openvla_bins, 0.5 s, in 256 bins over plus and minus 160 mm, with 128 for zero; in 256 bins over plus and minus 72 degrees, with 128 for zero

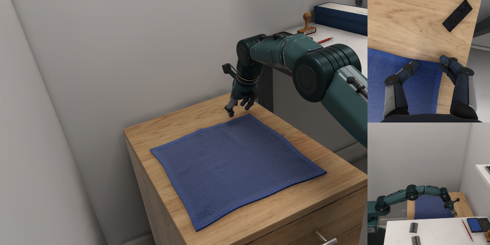R 160 -40 986, -3 59 81, 79 -48 38, 39, tips 0 -27 123, 10 26 123, -10 26 123. Camera 524, -15 -85 -50

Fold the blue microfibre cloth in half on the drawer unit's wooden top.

129 136 129 126 128 128 96 128 128 128 128 128 128 128 128 128
